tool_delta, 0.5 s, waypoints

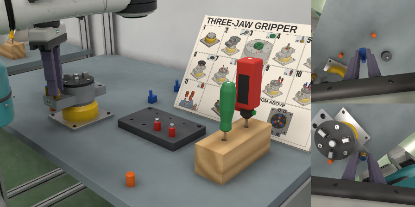R -273 298 877, 0 100 -1, -11 -1 -99, 26. L -364 266 1120, 1 100 2, 10 -2 99, 17. Base. Camera 414, -1 37 93, 100 3 0

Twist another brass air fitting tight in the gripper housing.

R500500500500500500484 L500500500500500500483 B500500500
